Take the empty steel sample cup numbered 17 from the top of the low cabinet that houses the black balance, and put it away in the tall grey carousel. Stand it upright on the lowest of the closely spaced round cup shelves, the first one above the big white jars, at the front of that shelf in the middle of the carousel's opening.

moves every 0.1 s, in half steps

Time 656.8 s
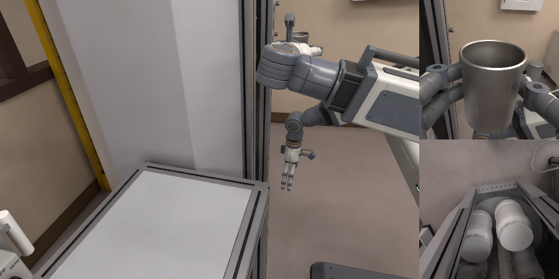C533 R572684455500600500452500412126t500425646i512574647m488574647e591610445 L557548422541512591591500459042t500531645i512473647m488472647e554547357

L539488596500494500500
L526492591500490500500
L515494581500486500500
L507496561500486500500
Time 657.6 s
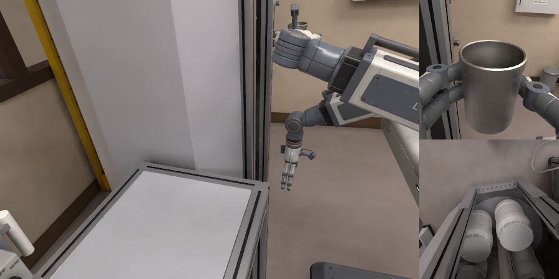C533 R572684455500600500452500412126t500425646i512574647m488574647e591610445 L562546444532512594595500468042t500531645i512473647m488472647e563546373

hold
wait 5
L500496506500496500500
L500496519498494499500
L497496535498488499500
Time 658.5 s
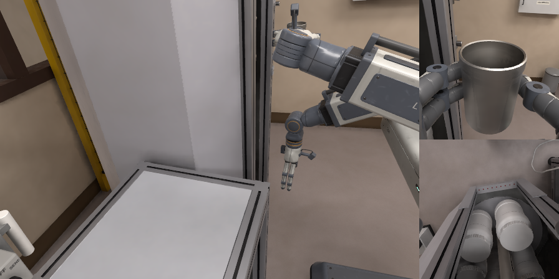C533 R572684455500600500452500412126t500425646i512574647m488574647e591610445 L562546446530512595595500470042t500531645i512473647m488472647e564546374

L494498549499482502500
L488498555499474502500
L484498558499470502500
L480496552498466499500
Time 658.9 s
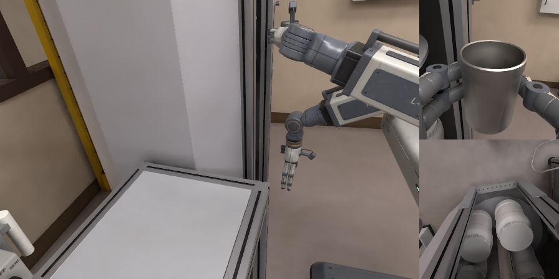C533 R572684455500600500452500412126t500425646i512574647m488574647e591610445 L559547456515513598599500485042t500531645i512473647m488472647e569546381

L480496546498466499500
L481496538498468499500
L480496533500470500500
L480496527500470500500
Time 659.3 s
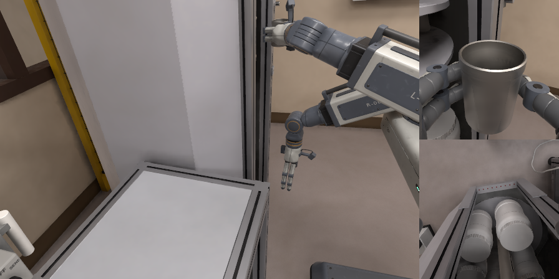C533 R572684455500600500452500412126t500425646i512574647m488574647e591610445 L554547465493514599600500507042t500531645i512473647m488472647e575545387

L480496521500472500500
L482496515498474499500
L484498509497476501500
L485496506499476502500
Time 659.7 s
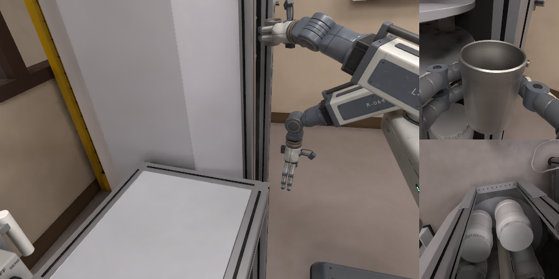C533 R572684455500600500452500412126t500425646i512574647m488574647e591610445 L550547469476515596597500524042t500531645i512473647m488472647e580545392

L484496503500478500500
L487496502500478500500
L487498500498478499500
L490498499500480500500
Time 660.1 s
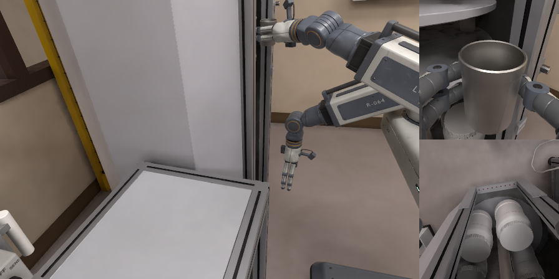C533 R572684455500600500452500412126t500425646i512574647m488574647e591610445 L547547470462515591592500539042t500531645i512473647m488472647e584544394

L489498496500480500500
L489498494500480500500
L489496494500478500500
L492496493500478500500
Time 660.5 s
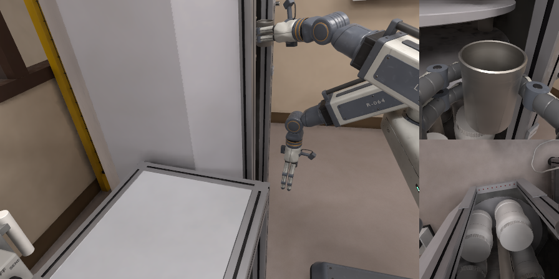C533 R572684455500600500452500412126t500425646i512574647m488574647e591610445 L544547469451515586587500550042t500531645i512473647m488472647e588544397

L492498491500478500500
L494498487500478500500
L494496487500476500500
L492496487500474500500
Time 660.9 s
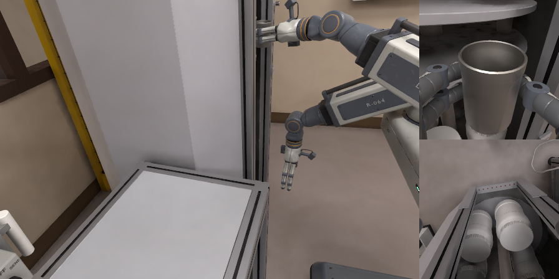C533 R572684455500600500452500412126t500425646i512574647m488574647e591610445 L542547467437516576577500564041t500531645i512473647m488472647e592544399

L492498487500474500500
L491498484500472500500
L491496484500472500500
L493496485500472500500
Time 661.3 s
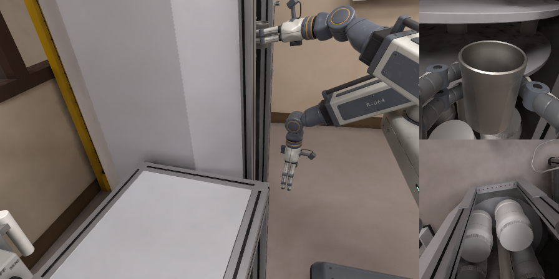C533 R572684455500600500452500412126t500425646i512574647m488574647e591610445 L540547464424516563564500577041t500531645i512473647m488472647e596544404

L494498487500476500500
L497498490500482500500
L497496490500488500500
L500496494500492500500
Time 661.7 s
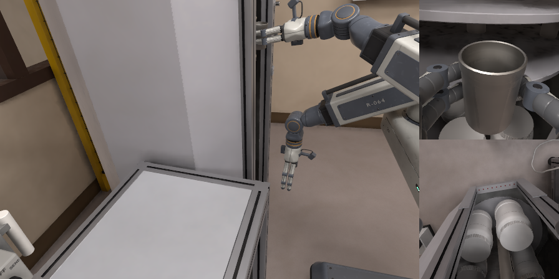C533 R572684455500600500452500412126t500425646i512574647m488574647e591610445 L538547462417516553554500584041t500531645i512473647m488472647e598544407

hold
hold
hold
L498498499
L493498502
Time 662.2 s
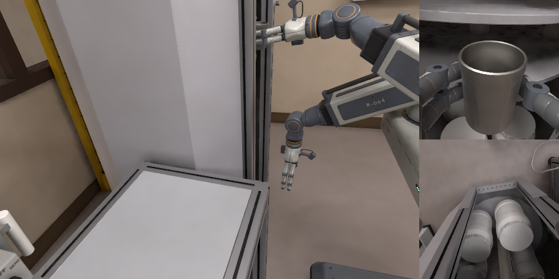C533 R572684455500600500452500412126t500425646i512574647m488574647e591610445 L538547462416516551552500586041t500531645i512473647m488472647e599544408

L486498504
L483496507
L478496509499498497500
L473496512
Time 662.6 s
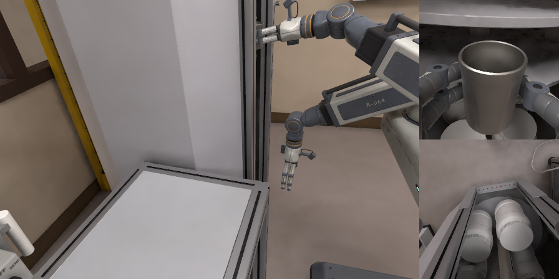C533 R572684455500600500452500412126t500425646i512574647m488574647e591610445 L535547463415516551552500586041t500531645i512473647m488472647e596544410

L471496511
L471496511498498499500
L473496512499498497500
L473496512
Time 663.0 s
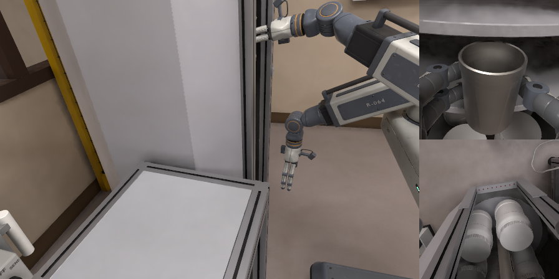C533 R572684455500600500452500412126t500425646i512574647m488574647e591610445 L529546466415518549550500586041t500531645i512473647m488472647e591542414

L473496510501498498500
L473498510
L473498510498498499500
L471496509498498499500
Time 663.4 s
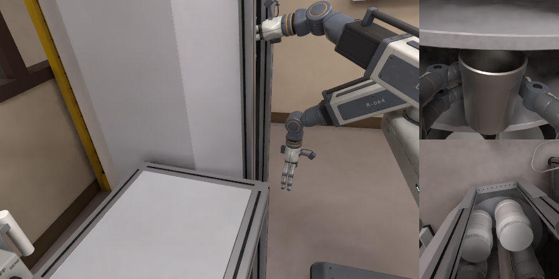C533 R572684455500600500452500412126t500425646i512574647m488574647e591610445 L523547468415519548549500587041t500531645i512473647m488472647e586542417

L471496509499498497500
L476496509501498498500
L483498507
L490498505500498500500
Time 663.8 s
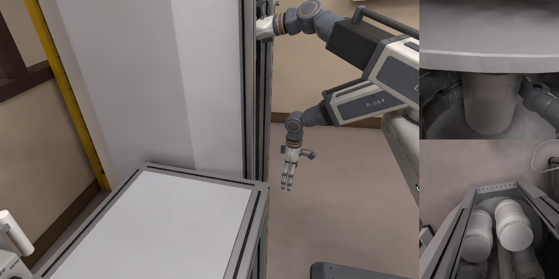C533 R572684455500600500452500412126t500425646i512574647m488574647e591610445 L518547470414520547548500588041t500531645i512473647m488472647e582541420

L496500501
L500502500
L503504499
L503504499
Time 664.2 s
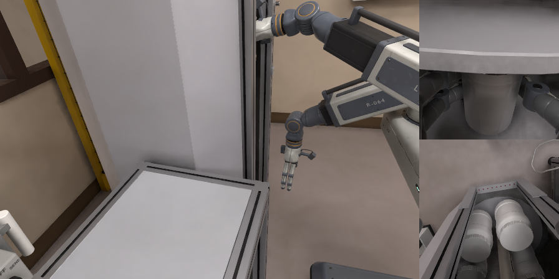C533 R572684455500600500452500412126t500425646i512574647m488574647e591610445 L517548471414520547548500588041t500531645i512473647m488472647e581542421

L503502497
L503500497
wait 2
Lt500488497i500510497m500511497
Lt500496499i500503499m500504499
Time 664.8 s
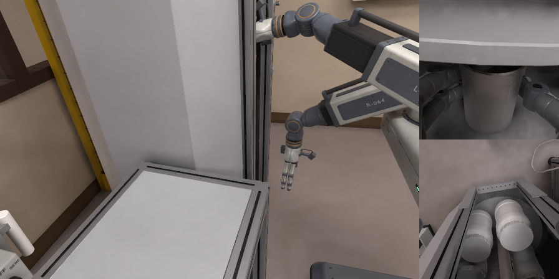C533 R572684455500600500452500412126t500425646i512574647m488574647e591610445 L517548471414520547548500588041t500531645i512473647m488472647e581542421

Lt500501500i500499500m500499500
Lt500502500i500498500m500498500
Lt500503500i500497500m500497500
Lt500504500i500496500m500496500
Lt500511500i500487500m500487500
Lt500517500i500480500m500481500
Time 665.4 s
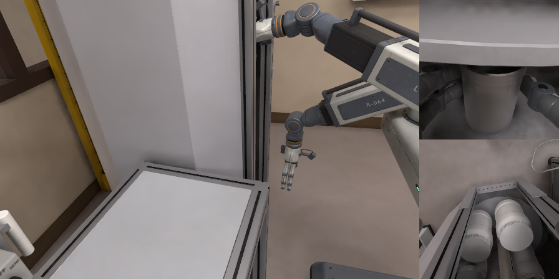C533 R572684455500600500452500412126t500425646i512574647m488574647e591610445 L517548471414520547548500588055t500538645i512467647m488466647e581542421

Lt500513500
hold
hold
Li500499500
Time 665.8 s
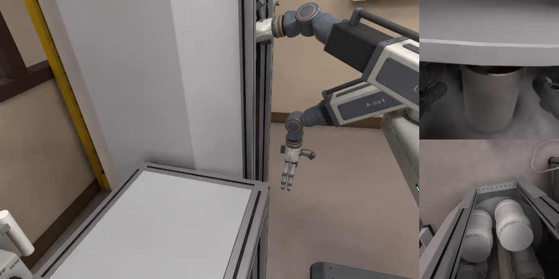C533 R572684455500600500452500412126t500425646i512574647m488574647e591610445 L517548471414520547548500588084t500551645i512450647m488450647e581542421

hold
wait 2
L506498496
L513498494
L520498490
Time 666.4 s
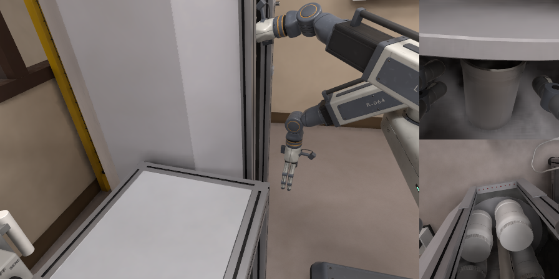C533 R572684455500600500452500412126t500425646i512574647m488574647e591610445 L519549470414520547547500588084t500551645i512450647m488450647e582542421

L528496486
L541496478
L553494474
L559494469
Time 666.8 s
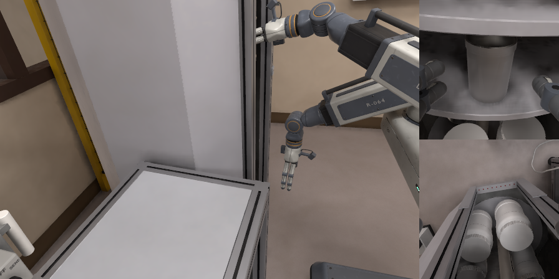C533 R572684455500600500452500412126t500425646i512574647m488574647e591610445 L527548466414520547548500588084t500551645i512450647m488450647e589542417

L559494469
L559498469
L560498474
L558498473
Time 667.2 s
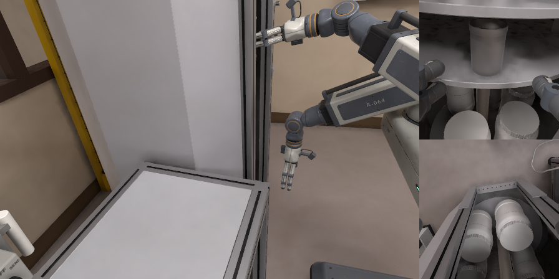C533 R572684455500600500452500412126t500425646i512574647m488574647e591610445 L539548461414520547548500588084t500551645i512450647m488450647e599543410

L554496472
L548496476
L539496479
L528498486
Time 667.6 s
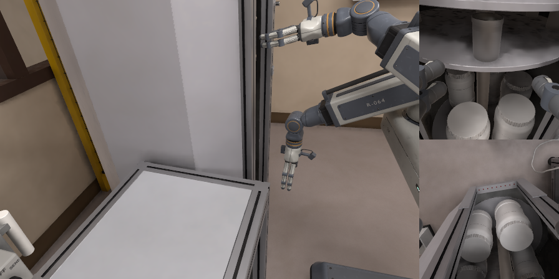C533 R572684455500600500452500412126t500425646i512574647m488574647e591610445 L548548456414520547548500588084t500551645i512450647m488450647e607543405

L517498489
hold
hold
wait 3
L503498499
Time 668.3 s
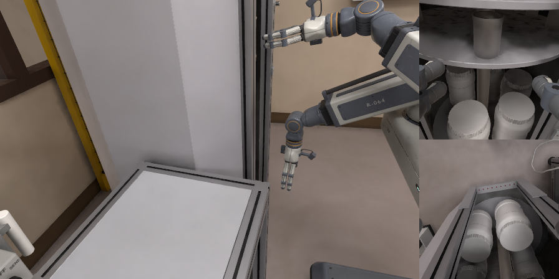C533 R572684455500600500452500412126t500425646i512574647m488574647e591610445 L549548456414520547548500588084t500551645i512450647m488450647e608543404

hold
hold
hold
hold
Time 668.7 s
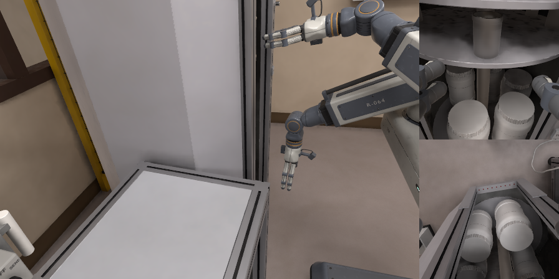C533 R572684455500600500452500412126t500425646i512574647m488574647e591610445 L549548456414520547548500588084t500551645i512450647m488450647e608543404

hold
hold
hold
hold
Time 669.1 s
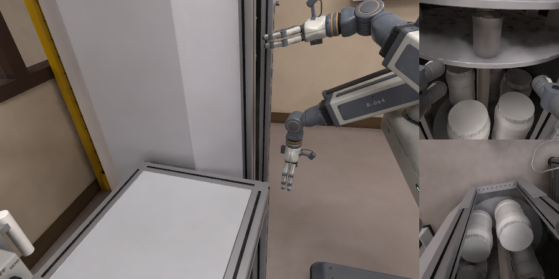C533 R572684455500600500452500412126t500425646i512574647m488574647e591610445 L549548456414520547548500588084t500551645i512450647m488450647e608543404

done
